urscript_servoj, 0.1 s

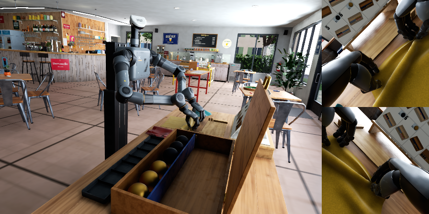R joints 21 40 -47 100 17 -56 46, 582 -147 15, 1 0 -100, 98 19 1, 4, tips 17 40 121, 25 59 123, 6 63 123, -14 60 121. L joints 58 40 -90 94 22 -51 83, 585 23 17, 0 0 -100, -97 23 0, 20, tips 17 -30 124, 25 -66 124, 6 -67 124, -14 -64 121. Torso joints 681. Base. Camera 848 -1445 495, -34 90 -26, 93 37 6
servoj([0.3744, 0.6958, -0.8191, 1.7367, 0.2974, -0.9778, 0.7964]) # right
rq_move(243) # right
set_thumb([0.017, 0.040, 0.121]) # right
set_index([0.025, 0.059, 0.123]) # right
set_middle([0.006, 0.063, 0.123]) # right
set_ring([-0.014, 0.060, 0.121]) # right
servoj([1.0059, 0.6967, -1.5688, 1.6427, 0.3922, -0.8891, 1.4416]) # left
rq_move(202) # left
set_thumb([0.017, -0.030, 0.124]) # left
set_index([0.025, -0.066, 0.124]) # left
set_middle([0.006, -0.067, 0.124]) # left
set_ring([-0.014, -0.064, 0.121]) # left
set_torso([0.681])
set_base([0.000, 0.000, 0.0000])

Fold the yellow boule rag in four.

servoj([0.3694, 0.6964, -0.8214, 1.7386, 0.2975, -0.9793, 0.7963]) # right
rq_move(255) # right
set_thumb([0.018, 0.044, 0.120]) # right
set_index([0.025, 0.056, 0.122]) # right
set_middle([0.006, 0.060, 0.123]) # right
set_ring([-0.014, 0.058, 0.121]) # right
servoj([0.9999, 0.6954, -1.5713, 1.6449, 0.3884, -0.8910, 1.4443]) # left
rq_move(255) # left
set_thumb([0.020, -0.061, 0.111]) # left
set_index([0.024, -0.049, 0.119]) # left
set_middle([0.006, -0.058, 0.121]) # left
set_ring([-0.014, -0.061, 0.121]) # left
set_base([0.000, 0.000, -0.0001])
